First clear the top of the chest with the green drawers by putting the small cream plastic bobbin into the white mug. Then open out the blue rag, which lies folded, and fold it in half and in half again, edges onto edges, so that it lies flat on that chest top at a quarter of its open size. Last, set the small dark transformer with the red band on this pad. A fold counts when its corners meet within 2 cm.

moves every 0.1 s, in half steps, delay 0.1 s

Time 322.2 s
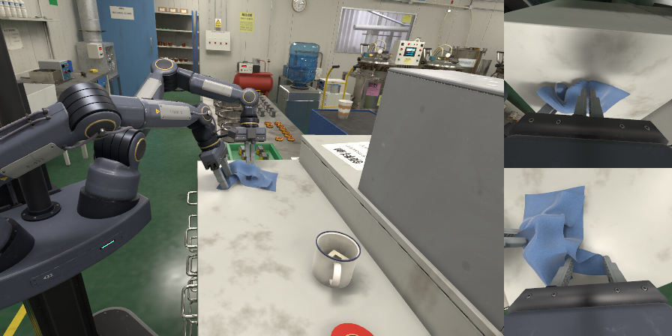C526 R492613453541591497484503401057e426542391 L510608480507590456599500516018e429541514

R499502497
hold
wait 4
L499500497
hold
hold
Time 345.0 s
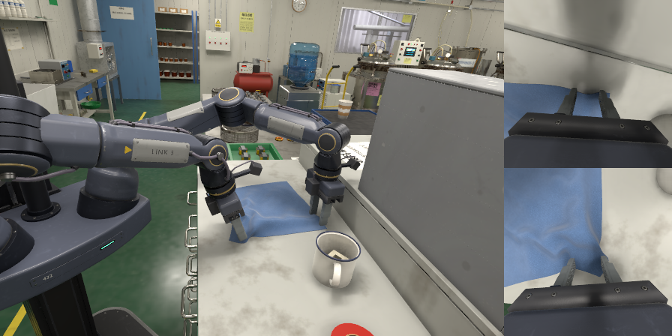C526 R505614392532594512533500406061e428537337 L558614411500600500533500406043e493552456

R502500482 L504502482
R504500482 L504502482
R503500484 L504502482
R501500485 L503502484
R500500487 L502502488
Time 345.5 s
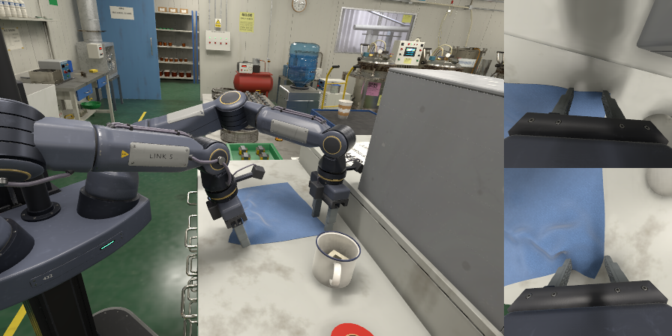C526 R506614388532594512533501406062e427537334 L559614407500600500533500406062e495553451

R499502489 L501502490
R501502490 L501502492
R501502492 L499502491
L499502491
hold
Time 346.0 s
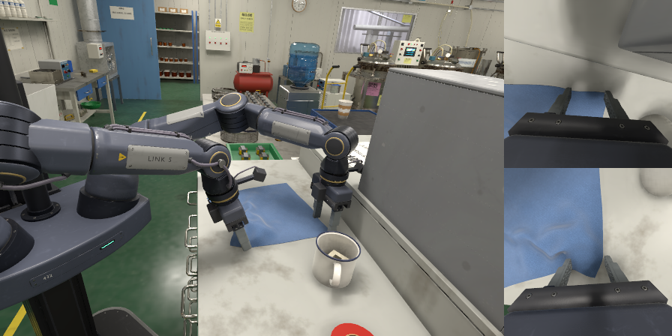C526 R507614386532594512533501406062e427538333 L560614405501600499534499406062e495554450

hold
hold
R493486508498500499497 L492488504502504501497
R489470520498500499497 L485472514
R486450535500500500497 L476450528
R482442542 L469440538
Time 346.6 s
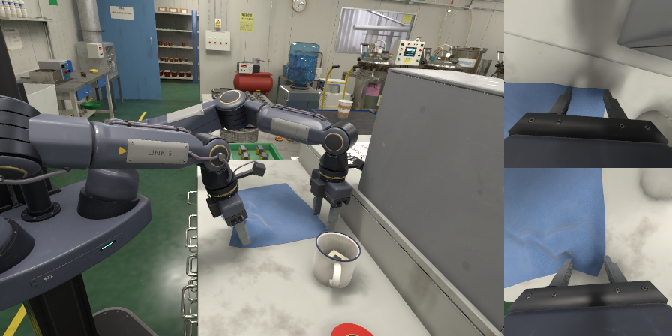C526 R506610388532594511533500406059e426536335 L559611407500600499533499405059e494552451

R478440554498500506500 L460440546
R478446560494500511500 L450446551502500501500
R478452568492498516500 L443452557e459456560
R478458567492498518500 L441458558e455458561
R481468559495498515500 L448466550501500503500e459464548
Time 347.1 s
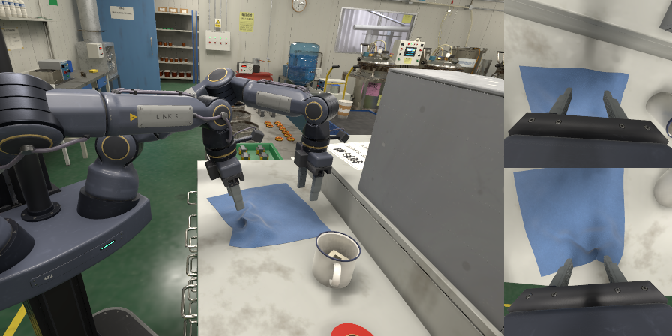C526 R500595405522597507534499406059e427532351 L546596421501600500533500405059e482537468

R484476541496498511500 L462474534e472476529
R489488520 L480486517
L492494506
hold
R498498499
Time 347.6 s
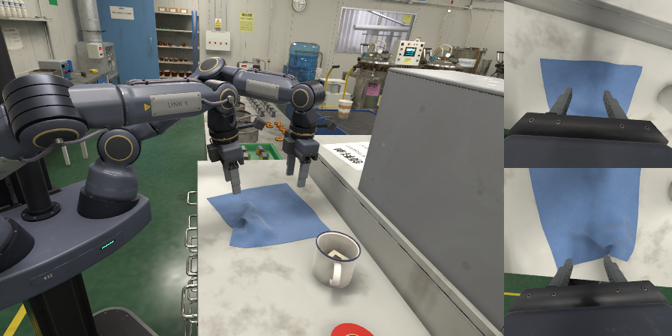C526 R498592411516598506534500406059e428533357 L541593426500600501533501405059e478533472

hold
hold
hold
R499518479499500504479
R502538454498500508500
R506556437496500511500
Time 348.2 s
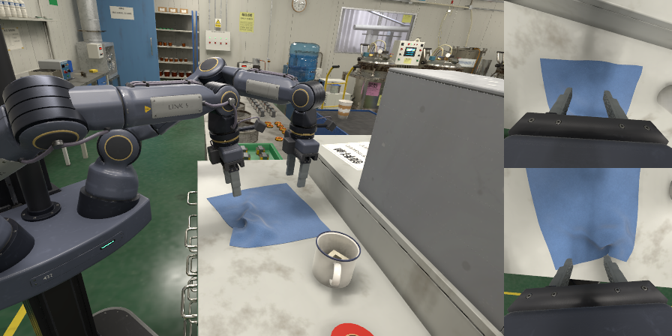C526 R499596407514599505535500406059e429535355 L541593426499600501533501405059e478533472

R506560437496500511500
R504556449497500510500
R502548463498500506500e513530479
R498544480
R496538492
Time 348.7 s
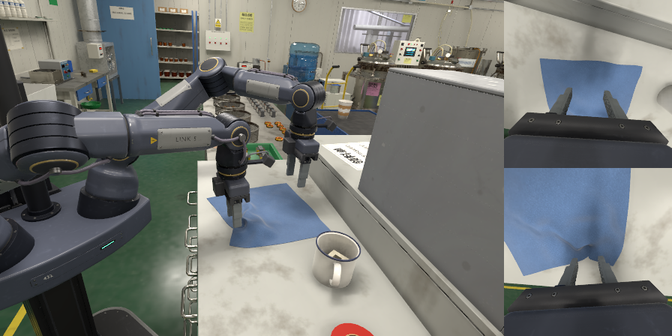C526 R501610396507600503535500406038e433542349 L541593426499600501533501405059e478533473

R496524499
R498508499
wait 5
R497498501
hold
R496498501
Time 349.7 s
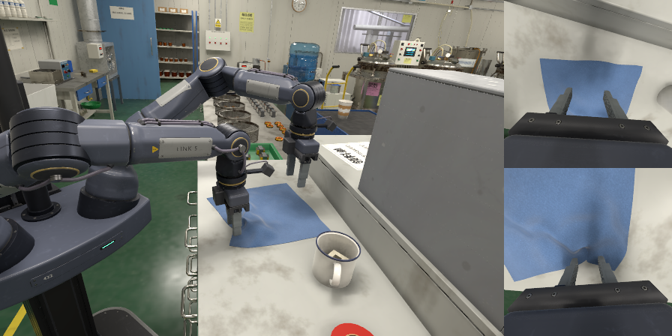C526 R501614396507600503535500406038e433543349 L541593426499600501533501405059e478533472

hold
hold
R498500499
R498502499
R496504499
R496504499
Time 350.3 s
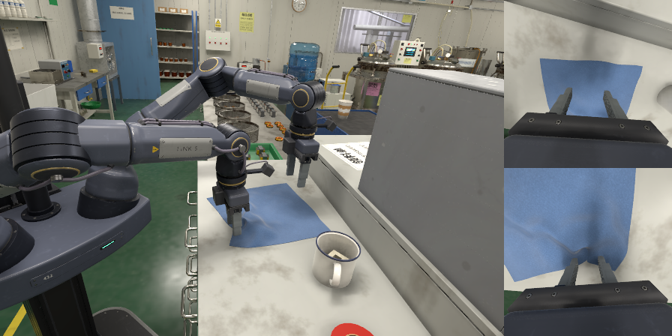C526 R501614396507600503535500406038e433543349 L541593426499600501533501405059e478533472

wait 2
R496500499500500500540
R494502498500500500540
R493502496500500500540
R491502495500500500540
R491504495500500500540
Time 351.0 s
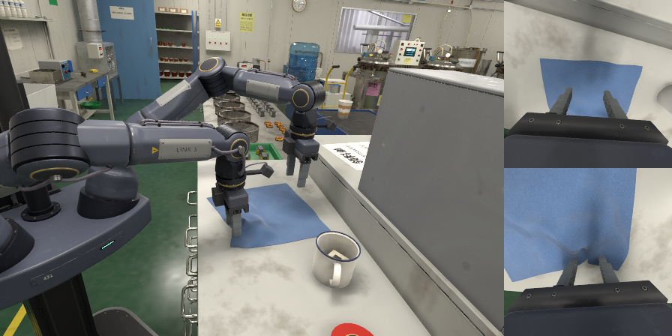C526 R500615395507600503534500406056e433543348 L541593426499600501533501405059e478533472

R489504494500500500527
R489504494
R487502494
R488504492
R488504492
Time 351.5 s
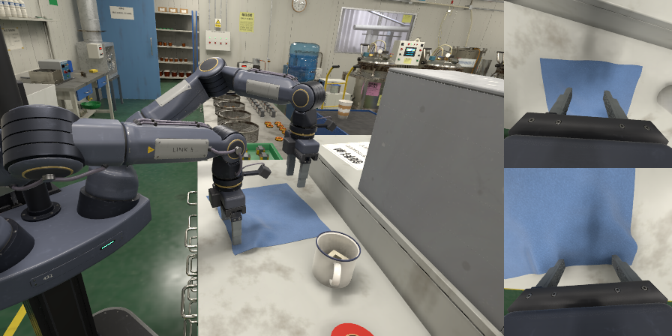C526 R498615394507600503534500406090e432541346 L541593426499600501533501405059e478533472

R488502492
R489502494
R491504495
hold
hold
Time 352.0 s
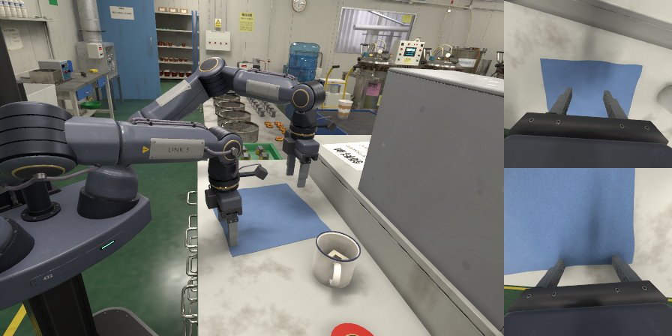C526 R497615392507600503534500406090e431540344 L541593426499600501533501405059e478533472

hold
R496486499500500500490 L496496499501466498500
R496470501500500500490 L498496499499434497500
R496458505501500498490 L498494499498416499500
R495460509 L501494503498412499500
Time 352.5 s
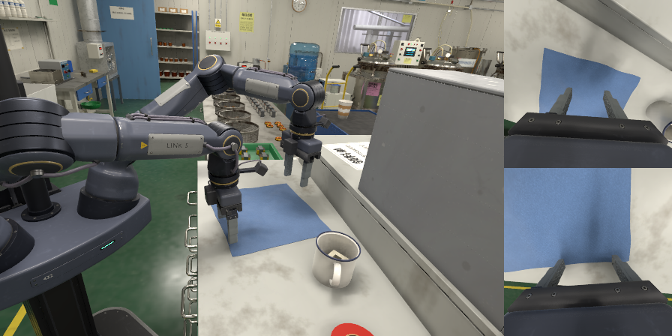C526 R496610393507600503534500406085e430538344 L541593426500600500565500424059e477531471

R494466511501500498473 L501494503500408500500e499492489
R494470511501500498500 L502496501500408500500
R496474513501500496500 L504496501500410500500
R495476515501500496500 L504496501500408500500
R492476516501500496500 L503496503500408500500e502496488
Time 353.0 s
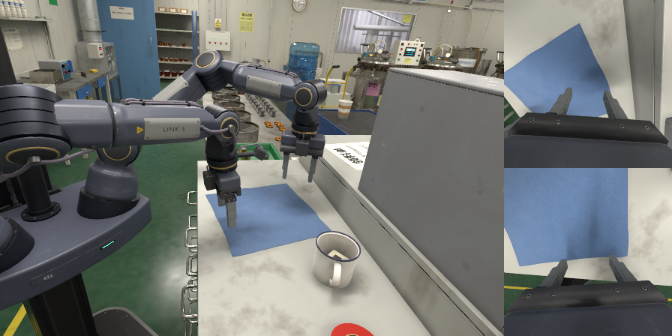C526 R496603396509600503534500406080e429535346 L543592427500600500599500489059e476529469

R494476517502500494500 L503496503500408500500
R494478517 L505496504502410501500
R493480515501498496500 L506496502502412501500
R492480516 L506498502501408498500e504498489
R494480519501500498500 L506498502501408498500
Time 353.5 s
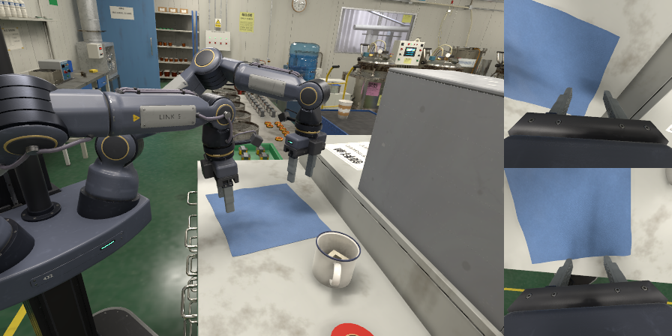C526 R495597400512599505535500406058e427532348 L545592427500600500569500572059e476526465

R493482521 L505498504500410500500
R493484521 L508498502500410500500
R491488520 L508500502500408500500
R491490520 L505500504500410500500e505502491
R492490518 L506500502500420500500
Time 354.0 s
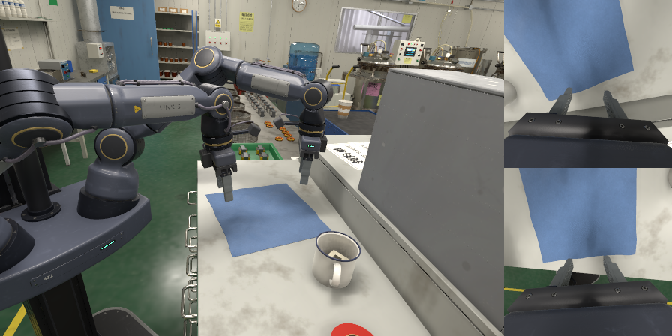C526 R494594405513599505535500406058e427531351 L547592428499600500503500600059e476526462

R493490515 L503500503501436498500
R495494509 L502500501501460498500
hold
hold
hold
